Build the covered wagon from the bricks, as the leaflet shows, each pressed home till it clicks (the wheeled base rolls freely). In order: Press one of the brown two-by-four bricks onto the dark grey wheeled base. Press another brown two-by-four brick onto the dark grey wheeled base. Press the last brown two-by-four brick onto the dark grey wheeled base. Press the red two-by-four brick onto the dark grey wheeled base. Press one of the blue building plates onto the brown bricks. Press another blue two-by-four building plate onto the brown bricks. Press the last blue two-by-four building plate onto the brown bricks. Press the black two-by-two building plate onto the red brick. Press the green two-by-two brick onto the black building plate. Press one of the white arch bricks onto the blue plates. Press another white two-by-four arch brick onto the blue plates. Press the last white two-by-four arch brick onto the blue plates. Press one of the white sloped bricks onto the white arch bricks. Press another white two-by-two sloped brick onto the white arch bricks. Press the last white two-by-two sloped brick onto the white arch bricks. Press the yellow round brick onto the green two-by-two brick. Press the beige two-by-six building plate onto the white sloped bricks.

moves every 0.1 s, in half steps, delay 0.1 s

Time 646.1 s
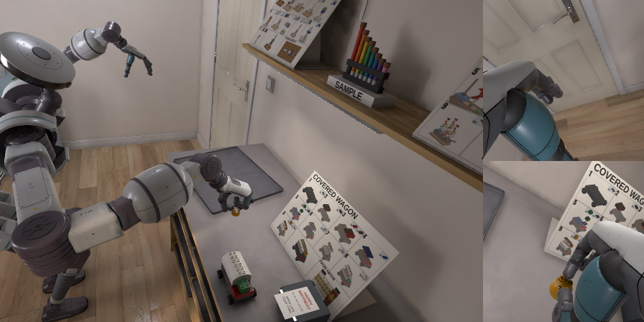C531 R522673448506600501597494523006t524540633i526577635m509555579e410634365 L366626675500600500423500437119t521514652i530370654m506370654e246629667

R519494401500492500500e464514477
R515498401500492500500e465514479
R514498399500494500500e467514480 Le503502501
R515496401500494500500
R512498400500494500500
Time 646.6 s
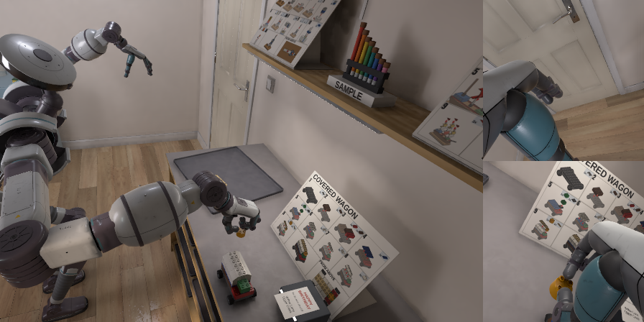C531 R527671421505600501595494530006t524540633i526577635m509555579e401636359 L366626675500600500423500437119t521514652i530370654m506370654e247630667

R513498402500494500500
R513498403500494500500
R515498407499496498500
R513504414499496498500
R509514426
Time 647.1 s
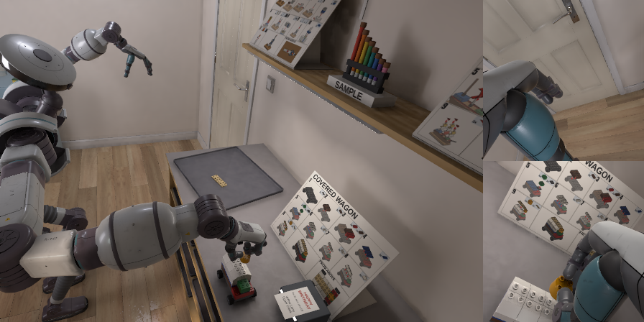C531 R530671396506600502593494535006t524540633i526577635m509555579e396637356 L366626675500600500423500437119t521514652i530370654m506370654e247630667

R507528450
R506540470
R504540488
R500532496t501505498i501495498
R498520501500498500500t501503499i501497499
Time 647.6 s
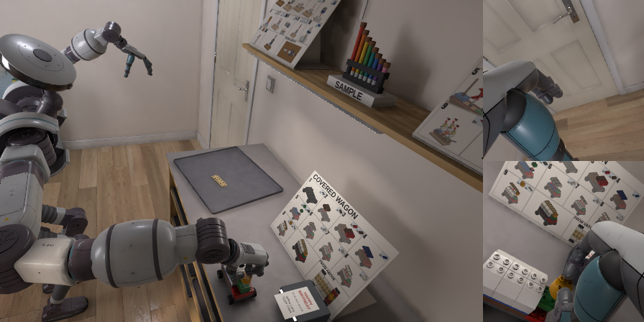C531 R532679386506600502593494536006t524540633i526577635m509555579e394637355 L366626675500600500423500437119t521514652i530370654m506370654e247630667

R498512501m500500501
Rm500500502
hold
hold
R501504502
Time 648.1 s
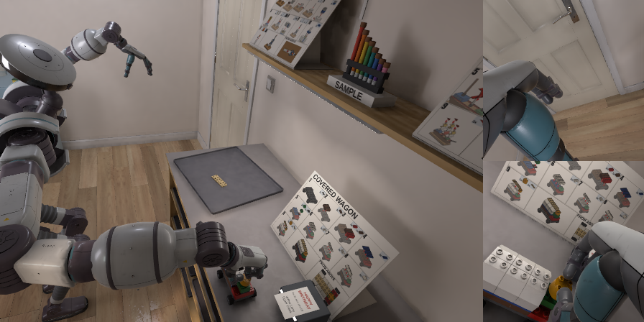C531 R532681386506600502593494537006t524540633i527577636m509555581e394637355 L366626675500600500423500437119t521514652i530370654m506370654e247630667

R499506503
R499508503497502499500
R499506503
R499506503499500498500
R498504501
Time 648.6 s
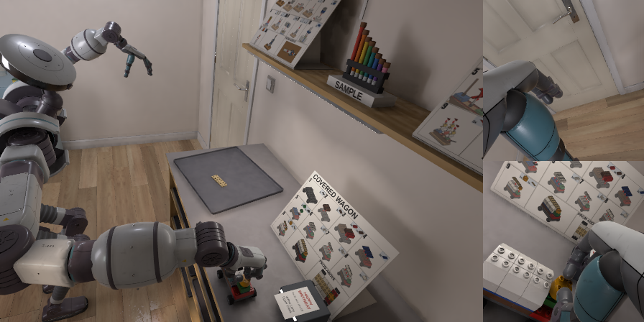C531 R531683386506600501593494536006t524540633i527577636m509555581e394637355 L366626675500600500423500437119t521514652i530370654m506370654e247630667

hold
hold
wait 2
R498500501500502500500
hold
R500502500
